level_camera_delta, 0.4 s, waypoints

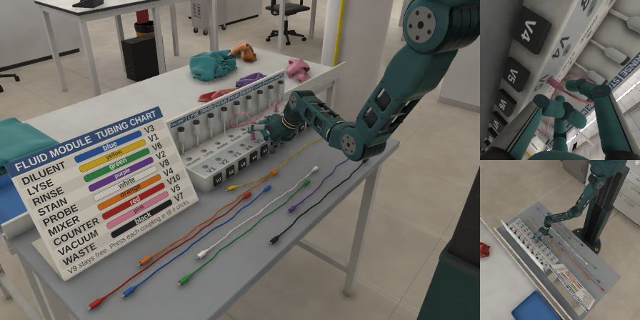R 54 658 1207, -67 45 59, -34 -89 29, 29, tips 0 29 106, 17 10 152, -17 10 152. Base. Camera 1625, 0 54 84, 100 0 0

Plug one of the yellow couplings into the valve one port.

R508494493500500500499t500501501i498499501m501499501 B500500500
